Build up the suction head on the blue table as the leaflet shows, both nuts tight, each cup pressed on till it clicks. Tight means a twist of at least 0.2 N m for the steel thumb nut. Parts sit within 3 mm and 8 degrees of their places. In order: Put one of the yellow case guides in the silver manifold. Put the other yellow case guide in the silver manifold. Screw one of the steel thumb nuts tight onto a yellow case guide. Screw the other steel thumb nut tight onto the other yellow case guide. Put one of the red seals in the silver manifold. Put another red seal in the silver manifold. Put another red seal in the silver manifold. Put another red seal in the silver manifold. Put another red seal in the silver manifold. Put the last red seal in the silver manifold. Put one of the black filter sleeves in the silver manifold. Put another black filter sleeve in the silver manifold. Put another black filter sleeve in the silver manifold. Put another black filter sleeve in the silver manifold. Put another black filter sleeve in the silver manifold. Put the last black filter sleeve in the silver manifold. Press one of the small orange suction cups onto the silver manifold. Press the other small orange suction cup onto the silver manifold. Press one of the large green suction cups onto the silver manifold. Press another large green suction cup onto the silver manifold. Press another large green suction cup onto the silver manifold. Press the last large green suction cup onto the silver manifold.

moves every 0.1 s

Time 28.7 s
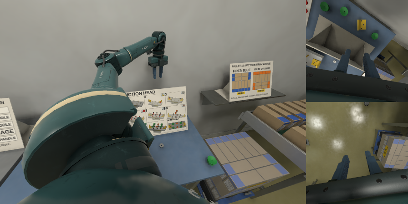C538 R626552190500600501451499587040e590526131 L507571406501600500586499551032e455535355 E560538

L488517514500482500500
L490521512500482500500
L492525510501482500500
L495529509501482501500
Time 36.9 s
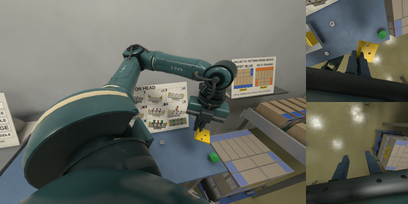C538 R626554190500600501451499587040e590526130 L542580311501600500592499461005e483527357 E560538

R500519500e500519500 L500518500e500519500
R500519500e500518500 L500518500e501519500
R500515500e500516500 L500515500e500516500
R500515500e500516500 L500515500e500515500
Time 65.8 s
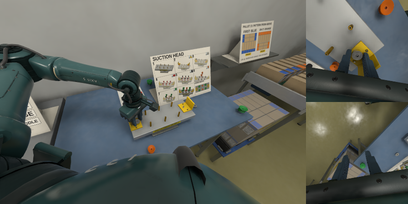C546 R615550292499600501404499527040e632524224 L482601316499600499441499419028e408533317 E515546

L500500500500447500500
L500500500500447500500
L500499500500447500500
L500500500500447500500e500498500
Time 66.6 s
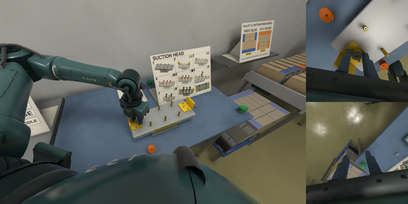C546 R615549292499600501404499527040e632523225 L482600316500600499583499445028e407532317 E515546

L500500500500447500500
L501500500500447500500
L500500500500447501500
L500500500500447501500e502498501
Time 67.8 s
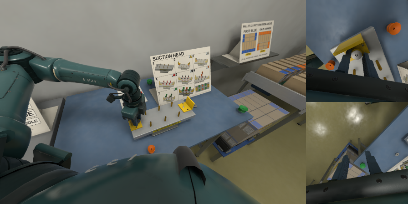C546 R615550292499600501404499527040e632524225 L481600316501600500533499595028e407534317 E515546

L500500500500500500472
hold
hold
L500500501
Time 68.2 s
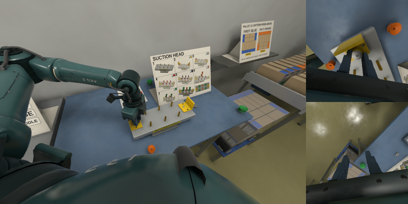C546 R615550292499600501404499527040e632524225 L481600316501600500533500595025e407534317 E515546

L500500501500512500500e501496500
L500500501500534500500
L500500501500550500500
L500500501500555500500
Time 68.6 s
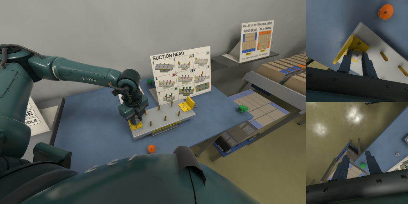C546 R615549292499600501404499527040e632523225 L481600316501600499577500564025e408532317 E515546

L500500501500555500500e499497500
L500500501500555499500
L500500501500555499500
L500500501501555499500e501498500
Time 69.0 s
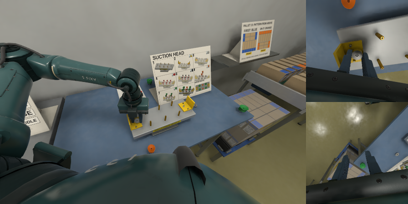C546 R615549292499600501404499527040e632523225 L481599316501600498599499487025e408532317 E515546

L500500501501555499500
L500500501500555499500
L501500501500554500500
L501500501500554499500e501497500
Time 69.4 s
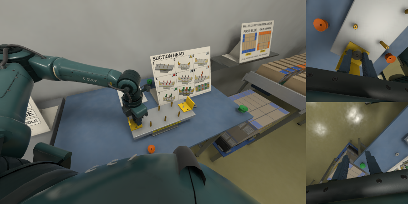C546 R615550292499600501404499527040e632524225 L482600316500600498565499424025e408533317 E515546

L501500501500554499500
L500500501500554499500
L500500501500555499500
L500499501501554499500e499498499
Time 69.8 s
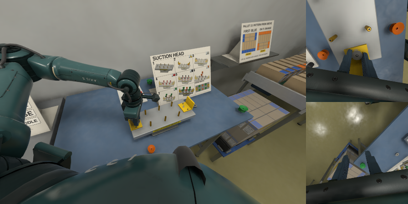C546 R615549292499600501404499527040e632523225 L482600316500600498478498402025e408532317 E515546

L500499501501554500500
L500499501500555500500
L500499501500555500500e500498500
L500499501500554499500
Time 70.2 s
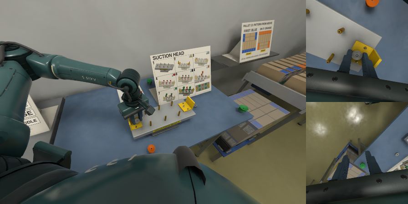C546 R615549292499600501404499527040e632523225 L482600315499600499419499441025e408531317 E515546

L500499501501554500500
L500499501501554500500e501497501
L501499500500555500500
L500499500500555500500
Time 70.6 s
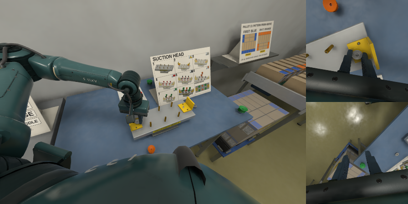C546 R615550292499600501404499527040e632524225 L482601316499600500405499530023e408532317 E515546

L500499500500555500500
L500499500500554500500e501498500
L500499500500554500500
L500499500500555500500
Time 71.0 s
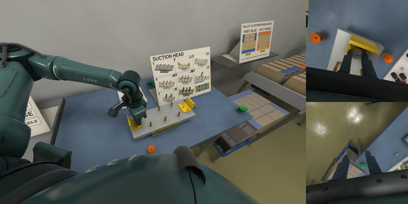C546 R615550292499600501404499527040e632524224 L481601316500600501457499590023e408532317 E515546

L499499500500542500500
L499499500500520500500
L499499501500505500500
hold
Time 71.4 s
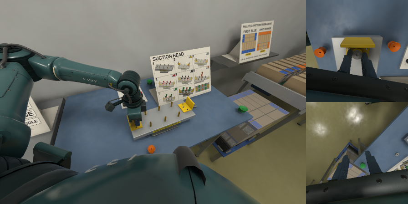C546 R615550292499600501404499527040e632524225 L481601316500600501485499599023e408532317 E515546

hold
L499499501500499500515
L499499501500499500505
L499500500
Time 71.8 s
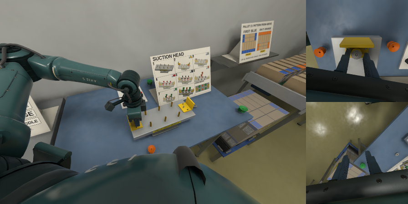C546 R615550292499600501404499527040e632524224 L481601316500600501484499599028e408532317 E515546

hold
L500501499500488500500
L500500499500467500500e502497500
L500500500499452500500
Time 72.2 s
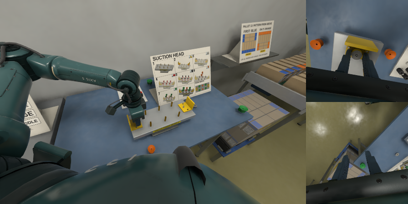C546 R615550292499600501404499527040e632523225 L481600316500600501453499588028e408531317 E515546

L500500500499448500500
L500500500500447500500
L500500500500446501500e502499501
L500500500500447501500
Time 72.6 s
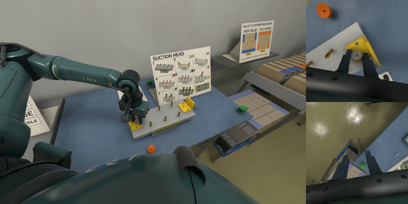C546 R615550292499600501404499527040e632524225 L481600316499600500404499527028e408532317 E515546

L500500500500447500500
L500500500500447500500e500500500
L500500500500447500500
L500500500500447500500
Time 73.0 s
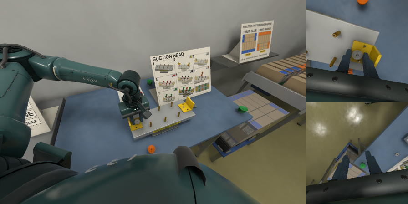C546 R615550292499600501404499527040e632524224 L482601316499600500409499458028e408532317 E515546

L500500500500447500500e498499499
L500500500500447500500
L500499500500447500500
L500499500500447500500
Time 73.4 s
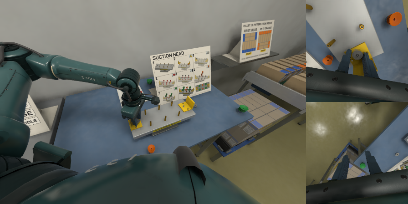C546 R615549292499600501404499527040e632523225 L482599316500600499478499403028e407531317 E515546

L500501500500447500500e500499500
L500501500500447501500
L500500500500447501500
L500500500500447500500
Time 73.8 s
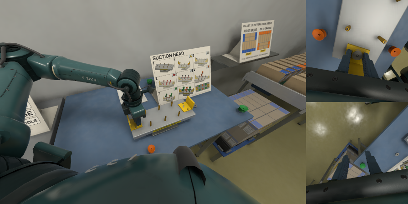C546 R615549292499600501404499527040e632523225 L482600316500600499555499416028e408532317 E515546

L500500500500447500500e501499500
L500500500500447500500
L500500500500447500500
L500500500500447500500
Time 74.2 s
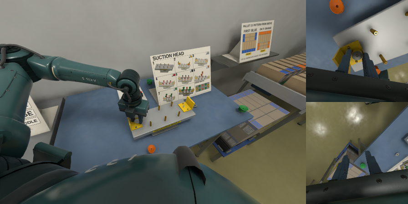C546 R615549292499600501404499527040e632523225 L481600317501600499598499482028e407532317 E515546

L500500500500447501500e502498501
L500500500500447501500
L500500500500447500500
L500500500500447500500
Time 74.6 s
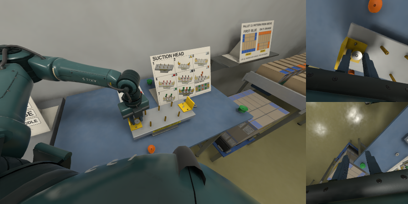C546 R615550292499600501404499527040e632524225 L481600316501600500581499558028e407533317 E515546

L500500500500447500500e502499500
L500500500500455500500
L500499500500469500500
L500500500500482500500
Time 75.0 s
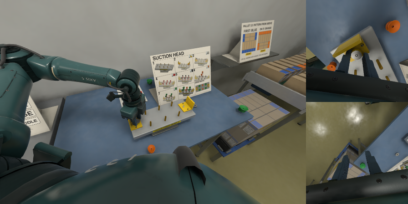C546 R615549292499600501404499527040e632523225 L481600316501600500538499592028e407532317 E515546

hold
hold
hold
L500500500500500500472
hold
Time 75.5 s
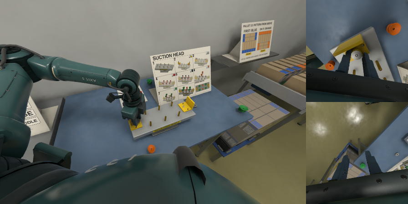C546 R615549292499600501404499527040e632523225 L481600316501600500533499595028e407533317 E515546

hold
hold
L500500501500512500500
L500500500500534500500
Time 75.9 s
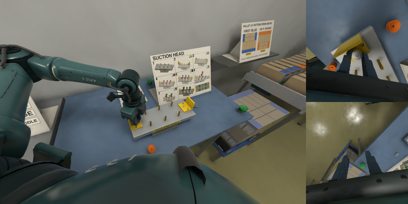C546 R615549292499600501404499527040e632523225 L481600316501600500539500592025e407533317 E515546

L500500500500550500500e500498500
L500500500500555500500
L500500500500554500500
L500500500500554500500e499498500
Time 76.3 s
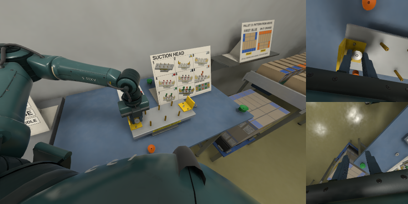C546 R615549292499600501404499527040e632523225 L481599316501600499596499528025e408532317 E515546

L500499500500554500500
L500499500500555499500
L500499500500555499500e501498500
L500499500500554500500
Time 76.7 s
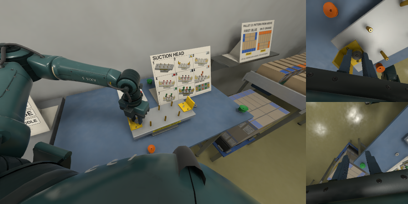C546 R615549292499600501404499527040e632524225 L482601316501600499585499448025e408532317 E515546

L500499501500554500500
L500499501500555500500
L500499501500554499500e499498499
L500499501500554499500
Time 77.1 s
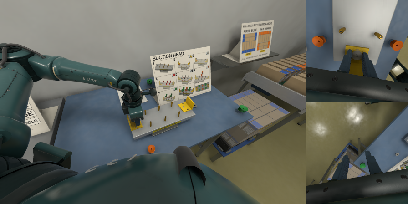C546 R615550292499600501404499527040e632523225 L482600316500600498520499402025e408532317 E515546

L500499501500554500500
L500499501500554500500e499498500
L500499501500555499500
L500499501500555499500
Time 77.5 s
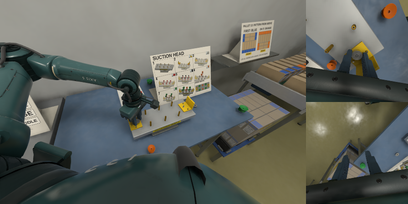C546 R615549292499600501404499527040e632523225 L482600316499600499441499420025e408531317 E515546

L500499501500554500500e499497500
L500499501501554500500
L500499501501555500500
L500499501500555499500e501498500
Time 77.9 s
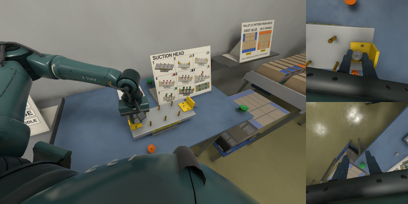C546 R615549292499600501404499527040e632523225 L482600315499600500401499489025e408531317 E515546

L500499501500554499500
L500499501501554499500
L500499501501554500500
L500499501500554500500e500497500
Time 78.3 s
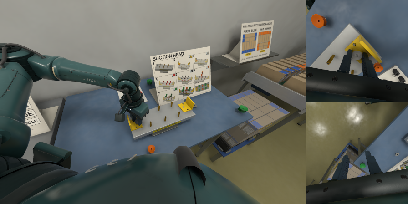C546 R615550292499600501404499527040e632524225 L481601315499600500418499557025e408532317 E515546

L500499501500555500500
L500499501500554500500
L500499501500542499500
L500499501500520499500
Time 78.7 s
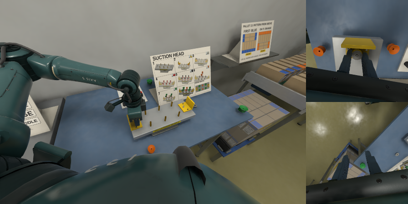C546 R615550292499600501404499527040e632523225 L481600316500600500483500598025e408531317 E515546

hold
hold
L500499501500500500514
L501499501500500500504
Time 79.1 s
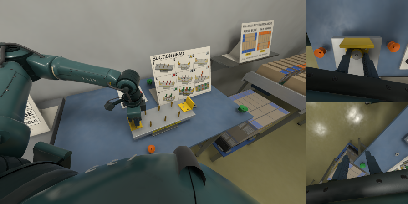C546 R615550292499600501404499527040e632523225 L481600316501600500485500599029e408531317 E515546

L500500500500496500500
L500500500500477500500e502497500
L500500500500456501500
L500500500500447501500
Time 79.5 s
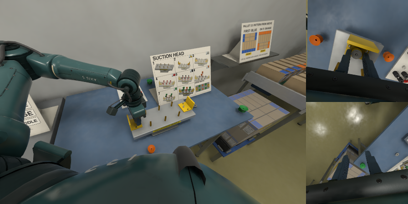C546 R615549292499600501404499527040e632523225 L481600316500600501453499588029e408531317 E515546

L500500500500446500500
L500500500500446500500e500499500
L500500499500446500500
L500500500500446500500
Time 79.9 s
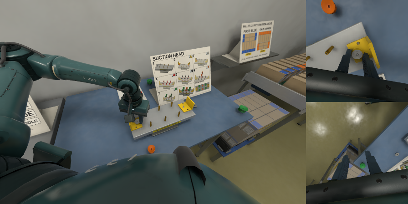C546 R615550292499600501404499527040e632523225 L482600315499600500401499515029e408531317 E515546

L500500500500446500500
L500500500500446500500e501499500
L500500500500446500500
L500500500500446500500
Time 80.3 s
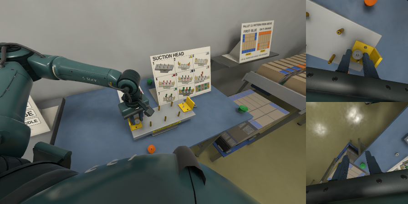C546 R615550292499600501404499527040e632524225 L482600316499600500416499446029e408532317 E515546

L500500500500446500500e501500500
L500500500500446500500
L500500500500446500500
L500500500500446500500e501500500
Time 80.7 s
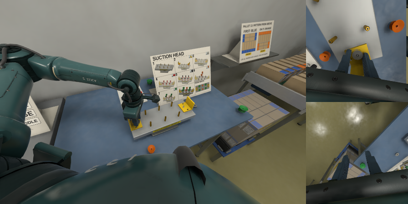C546 R615550292499600501404499527040e632524225 L482600316500600499493499400029e408532317 E515546

L500500500500446500500
L500500500500446500500
L500500500500446500500e501500500
L500500500500446501500
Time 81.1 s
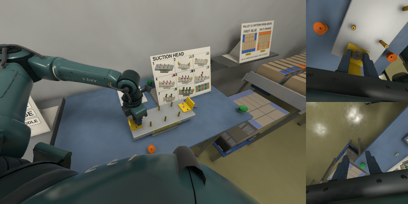C546 R615550292499600501404499527040e632524225 L482601317501600499568499427029e408532317 E515546

L500500500500446501500
L500500500500446500500e501500500
L500500500500446500500
L500500500500446500500
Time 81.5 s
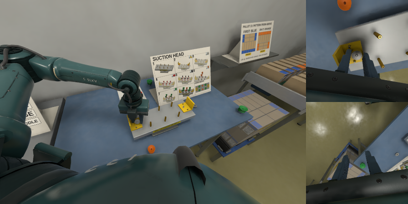C546 R615550292499600501404499527040e632524225 L482601317501600499599499490029e408533317 E515546

L500500500500445500500e499500499
L500500500500446500500
L500500499500448500500
L500500500500461500500
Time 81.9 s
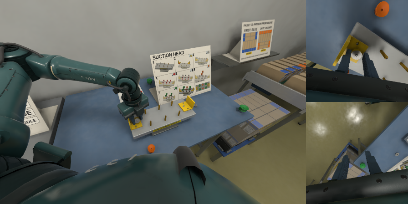C546 R615548292499600501404499527040e632523225 L481599316501600500571499571029e407532317 E515546

L500500500500476501500
L500500500500489501500
L500500500500497500500
hold
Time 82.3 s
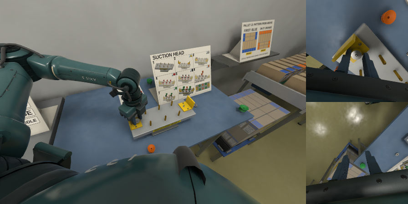C546 R615548292499600501404499527040e632523225 L481599316501600500559499581029e408532317 E515546

L500500500500500500471
hold
hold
hold
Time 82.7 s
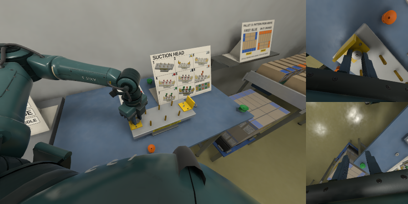C546 R615548292499600501404499527040e632523225 L481599316500600500559500581024e408532317 E515546

L501500501500503499500
L501500501500520499500e501496500
L500500501500538500500
L500500501500546500500
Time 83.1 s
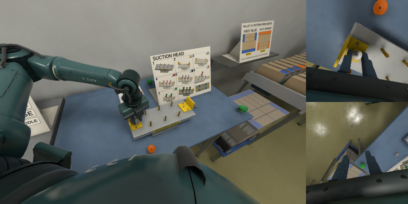C546 R615550292499600501404499527040e632523225 L481600316501600499585500552023e408532317 E515546

L500500501500547500500
L500500501500547500500
L500499501500548499500e499497499
L500499501500547499500
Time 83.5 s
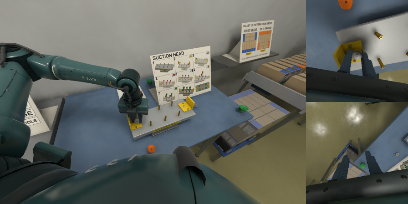C546 R615549292499600501404499527040e632523225 L481600316501600498600499492023e408532317 E515546

L500500501501547499500
L500500501501548499500
L500500501501548500500e499497500
L500500501500547500500
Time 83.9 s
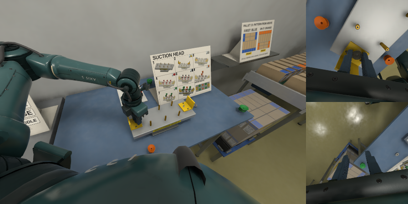C546 R615549292499600501404499527040e632523225 L482599316500600499569499428023e408531317 E515546

L500500501500547500500
L500499501500548500500
L500499501500544499500e501497500
L500499501500527499500
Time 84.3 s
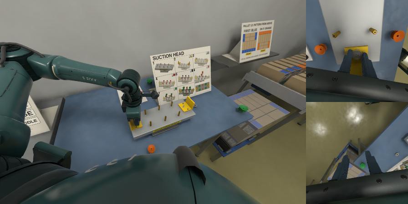C546 R615550292499600501404499527040e632524225 L482601316500600498502498400023e408532317 E515546

L500499501500509500500
hold
hold
L500499501501521499500
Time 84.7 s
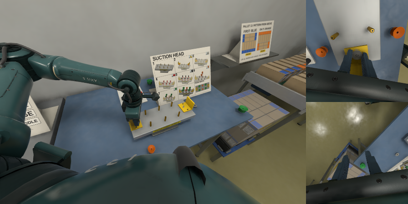C546 R615550292499600501404499527040e632524225 L482601316499600498494498400023e408532317 E515546

L500499501501543499500
L500499501500551500500
L500499501500552500500
L500499501500552500500e501497500
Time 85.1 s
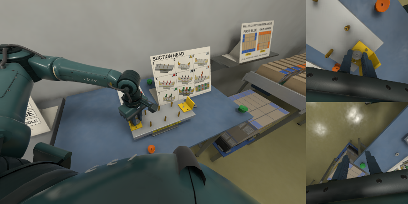C546 R615550292499600501404499527040e632523225 L482600315499600499427498432023e408532317 E515546

L500499501501552499500
L500499501501553499500
L501500500500549500500e502498501
L501500500500531500500
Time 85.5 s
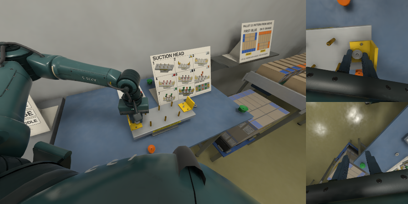C546 R615549292499600501404499527040e632523225 L482600315499600500400499497024e408531317 E515546

L500500500500511500500
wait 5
L500501499
hold
hold
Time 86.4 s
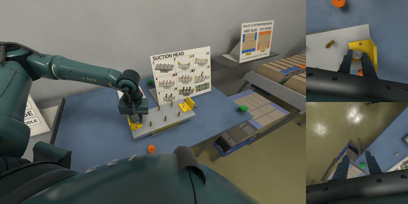C546 R615550292499600501404499527040e632523225 L482600316499600500400499502024e408531317 E515546

L500501499500514500500
L500501499500526500500
L500501500500520500500
hold
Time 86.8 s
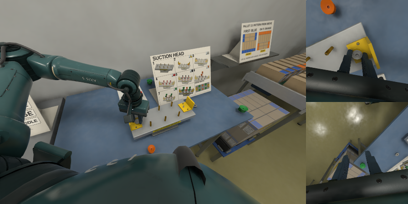C546 R615550292499600501404499527040e632523225 L482600315499600501404499526024e408531317 E515546

hold
hold
L500500500500501500515
L500500500499501500504
hold
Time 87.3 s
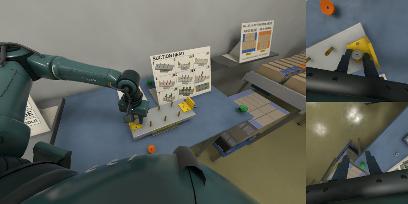C546 R615550292499600501404499527040e632523225 L481600315499600500404499527031e408531317 E515546

L500500500500500500500
hold
hold
R494503508500504500500 L500490500
R487507517500508500500 L500478500
